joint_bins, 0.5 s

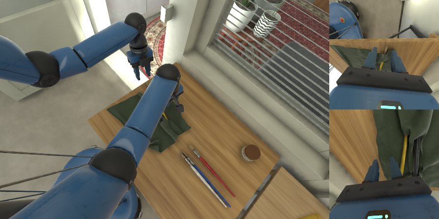R joints -26 27 61 -6 -78 -57, 589 9 37, 21 -2 -98, -97 10 -21, 32. L joints 1 23 73 12 -99 -101, 566 180 67, -4 -20 -98, 98 -19 0, 40. Torso joints 724. Base. Camera 293 -200 679, 35 27 -90, 76 -65 9

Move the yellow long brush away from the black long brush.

130 137 113 133 124 129 79 128 128 127 128 128 128 109 128 128 128 128
